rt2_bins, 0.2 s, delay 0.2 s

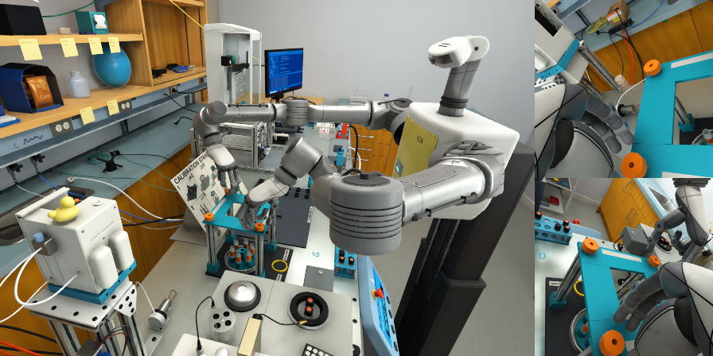R 700 -22 248, 0 1 -100, -65 76 1, 39, tips 14 23 134, 26 78 135, 7 78 135, -11 44 72. L 577 166 242, 0 0 -100, -92 -39 0, 39, tips 14 -23 134, 26 -79 136, 6 -79 135, -11 -43 71. Base. Camera 528 829 731, 4 -89 -46, -100 -6 3

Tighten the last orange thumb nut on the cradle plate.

0 129 127 124 128 128 128 195 129 133 128 128 126 128 128 126 128 128 128 128 128 128 126 128 128 128 198 129 122 127 129 130 128 128 133 127 128 128 128 128 128 128
